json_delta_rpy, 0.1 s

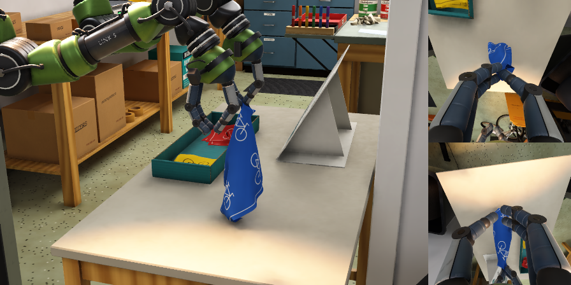R 634 -105 267, 0 0 -100, -100 1 0, 4, tips 0 -11 145, 12 10 146, -12 10 147. L 634 94 268, 0 0 -100, 100 0 0, 0, tips 0 7 147, 12 -4 147, -12 -5 148. Base. Camera 1007 -1136 621, -32 89 -34, 94 33 -1

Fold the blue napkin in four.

{"right": {"position": {"x": -1.2, "y": -0.8, "z": -1.4}, "grip": 0.18, "thumb": {"thumb_x": 0.0, "thumb_y": -7.0, "thumb_z": 0.0}, "index": {"index_x": 0.0, "index_y": 6.9, "index_z": 0.0}, "middle": {"middle_x": 0.0, "middle_y": 6.9, "middle_z": 0.0}}, "left": {"position": {"x": -4.2, "y": -0.9, "z": -3.5}, "rotation": {"roll": -0.2, "pitch": -0.3, "yaw": 0.0}}}
